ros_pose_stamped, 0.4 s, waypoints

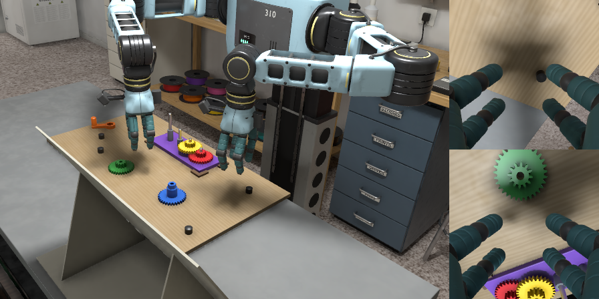R 489 -28 87, -1 0 -100, -44 -90 1, 37, tips 19 -26 131, 19 27 131, -19 26 131, -19 -27 131. L 401 213 106, 0 0 -100, -91 -42 0, 37, tips 19 27 131, 19 -27 131, -19 -26 131, -19 26 131. Base. Camera 1020 806 608, -61 -62 -49, -73 68 4
right_pose: {position: {x: 0.4889, y: -0.0283, z: 0.0869}, orientation: {x: 0.975, y: -0.224, z: -0.004, w: 0.002}}
right_gripper: {position: 0.0369}
right_thumb: {thumb_x: 0.0185, thumb_y: -0.0264, thumb_z: 0.1309}
right_index: {index_x: 0.0186, index_y: 0.0267, index_z: 0.1310}
right_middle: {middle_x: -0.0186, middle_y: 0.0260, middle_z: 0.1310}
right_ring: {ring_x: -0.0186, ring_y: -0.0266, ring_z: 0.1311}
left_pose: {position: {x: 0.4008, y: 0.2135, z: 0.1057}, orientation: {x: 0.843, y: -0.537, z: 0.000, w: 0.001}}
left_gripper: {position: 0.0371}
left_thumb: {thumb_x: 0.0189, thumb_y: 0.0266, thumb_z: 0.1310}
left_index: {index_x: 0.0186, index_y: -0.0267, index_z: 0.1312}
left_middle: {middle_x: -0.0186, middle_y: -0.0264, middle_z: 0.1310}
left_ring: {ring_x: -0.0186, ring_y: 0.0262, ring_z: 0.1313}
base: {forward: 0.0000, left: 0.0000, turn_left: 0.000}

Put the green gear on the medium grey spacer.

right_pose: {position: {x: 0.5300, y: -0.0444, z: 0.0592}, orientation: {x: 0.975, y: -0.223, z: -0.001, w: 0.000}}
right_gripper: {position: 0.0367}
right_thumb: {thumb_x: 0.0185, thumb_y: -0.0262, thumb_z: 0.1309}
right_index: {index_x: 0.0186, index_y: 0.0266, index_z: 0.1306}
right_middle: {middle_x: -0.0186, middle_y: 0.0263, middle_z: 0.1310}
right_ring: {ring_x: -0.0186, ring_y: -0.0267, ring_z: 0.1311}
left_pose: {position: {x: 0.4007, y: 0.2137, z: 0.1056}, orientation: {x: 0.843, y: -0.537, z: 0.000, w: 0.001}}
left_gripper: {position: 0.0369}
left_thumb: {thumb_x: 0.0190, thumb_y: 0.0265, thumb_z: 0.1310}
left_index: {index_x: 0.0186, index_y: -0.0263, index_z: 0.1312}
left_middle: {middle_x: -0.0186, middle_y: -0.0271, middle_z: 0.1316}
left_ring: {ring_x: -0.0186, ring_y: 0.0263, ring_z: 0.1312}
base: {forward: 0.0001, left: 0.0000, turn_left: 0.000}
